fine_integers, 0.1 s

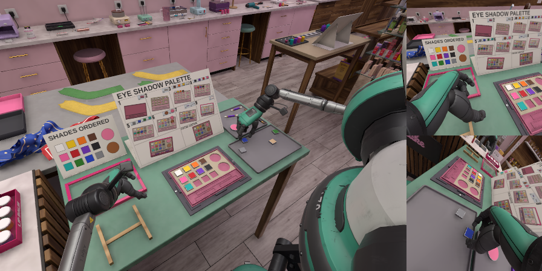R 377 -452 35, 0 0 -100, 56 83 0, 20, tips 15 23 125, 15 71 126, 6 44 74, -10 40 66, -22 39 59. L 539 31 107, -20 -53 -82, -94 35 0, 45, tips 15 -6 124, 15 -87 126, 6 -44 74, -10 -40 66, -22 -39 59. Base. Camera 171 262 658, 39 -65 -66, -85 -53 3
37692,-45235,3457,9220,30018,39,1964,1518,2287,12473,1539,7130,12586,588,4371,7424,-962,4008,6584,-2153,3919,5925,53892,3070,10699,14789,-21402,4628,4457,1501,-594,12435,1508,-8743,12559,617,-4360,7422,-985,-4009,6587,-2161,-3909,5936,0,0,0

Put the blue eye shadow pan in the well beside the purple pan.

37714,-45232,2980,9353,29968,66,1973,1539,2326,12472,1524,7139,12583,625,4388,7366,-964,4001,6585,-2136,3967,5893,53882,3081,10708,14787,-21402,4629,4453,1492,-588,12435,1512,-8778,12583,618,-4351,7439,-983,-4009,6597,-2144,-3881,5894,0,0,0
